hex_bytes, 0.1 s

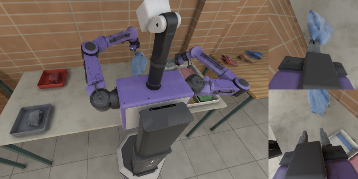R 296 619 808, -71 67 21, 28 0 96, 44. L 31 593 923, 17 93 33, -31 37 -88, 4. Base. Camera 1667, 2 76 65, 100 -3 0

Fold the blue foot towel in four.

8008008008008008008917E67E27528077FC7C2FFF800800800
